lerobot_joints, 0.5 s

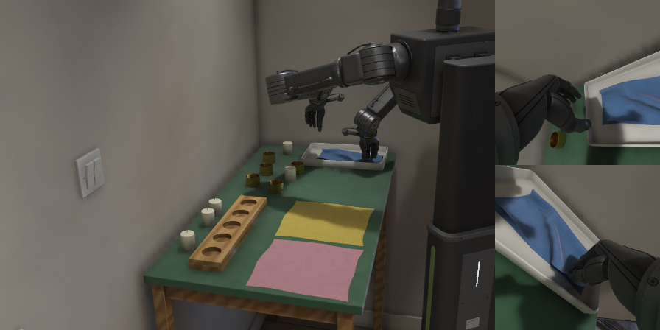R joints 79 -3 -127 86 52 -81 142, 459 18 33, 0 0 -100, 82 -57 0, 0, tips 11 37 105, 18 40 105, 4 39 106, -11 38 102, -23 40 92. L joints 68 43 -87 97 43 -55 54, 582 152 142, 0 0 -100, -98 22 0, 42, tips 12 -12 104, 18 -67 105, 3 -67 105, -11 -67 102, -23 -69 92. Torso joints 863. Base. Camera -1275 995 749, 90 -27 -35, -30 -95 -5
{"right_j1.pos": 79.1, "right_j2.pos": -3.3, "right_j3.pos": -127.3, "right_j4.pos": 86.1, "right_j5.pos": 51.9, "right_j6.pos": -81.1, "right_j7.pos": 142.5, "right_grip.pos": 0, "right_thumb_x.pos": 11.4, "right_thumb_y.pos": 37.0, "right_thumb_z.pos": 104.8, "right_index_x.pos": 18.1, "right_index_y.pos": 39.8, "right_index_z.pos": 104.8, "right_middle_x.pos": 3.7, "right_middle_y.pos": 39.3, "right_middle_z.pos": 105.6, "right_ring_x.pos": -10.6, "right_ring_y.pos": 37.7, "right_ring_z.pos": 102.4, "right_little_x.pos": -22.7, "right_little_y.pos": 40.0, "right_little_z.pos": 92.1, "left_j1.pos": 68.4, "left_j2.pos": 43.4, "left_j3.pos": -86.5, "left_j4.pos": 96.8, "left_j5.pos": 43.4, "left_j6.pos": -54.9, "left_j7.pos": 53.5, "left_grip.pos": 53, "left_thumb_x.pos": 12.1, "left_thumb_y.pos": -11.9, "left_thumb_z.pos": 104.5, "left_index_x.pos": 17.9, "left_index_y.pos": -66.8, "left_index_z.pos": 105.4, "left_middle_x.pos": 3.3, "left_middle_y.pos": -67.1, "left_middle_z.pos": 104.9, "left_ring_x.pos": -10.8, "left_ring_y.pos": -67.2, "left_ring_z.pos": 101.9, "left_little_x.pos": -23.3, "left_little_y.pos": -69.2, "left_little_z.pos": 91.9, "t1.pos": 863.5, "forward.pos": 0.0, "left.pos": 0.0, "turn_left.pos": 0.0}

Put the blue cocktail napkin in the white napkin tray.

{"right_j1.pos": 78.7, "right_j2.pos": -3.1, "right_j3.pos": -126.7, "right_j4.pos": 86.3, "right_j5.pos": 51.4, "right_j6.pos": -81.7, "right_j7.pos": 142.2, "right_grip.pos": 0, "right_thumb_x.pos": 15.4, "right_thumb_y.pos": 54.5, "right_thumb_z.pos": 95.3, "right_index_x.pos": 16.6, "right_index_y.pos": 32.3, "right_index_z.pos": 100.8, "right_middle_x.pos": 3.7, "right_middle_y.pos": 38.8, "right_middle_z.pos": 103.1, "right_ring_x.pos": -11.1, "right_ring_y.pos": 44.2, "right_ring_z.pos": 102.9, "right_little_x.pos": -24.3, "right_little_y.pos": 45.5, "right_little_z.pos": 92.6, "left_j1.pos": 68.4, "left_j2.pos": 43.4, "left_j3.pos": -86.5, "left_j4.pos": 96.8, "left_j5.pos": 43.3, "left_j6.pos": -54.9, "left_j7.pos": 53.6, "left_grip.pos": 52, "left_thumb_x.pos": 12.2, "left_thumb_y.pos": -11.7, "left_thumb_z.pos": 104.5, "left_index_x.pos": 17.9, "left_index_y.pos": -67.0, "left_index_z.pos": 105.4, "left_middle_x.pos": 3.4, "left_middle_y.pos": -67.2, "left_middle_z.pos": 104.8, "left_ring_x.pos": -10.4, "left_ring_y.pos": -67.5, "left_ring_z.pos": 101.9, "left_little_x.pos": -23.2, "left_little_y.pos": -69.1, "left_little_z.pos": 91.8, "t1.pos": 863.8, "forward.pos": 0.0, "left.pos": 0.0, "turn_left.pos": 0.0}
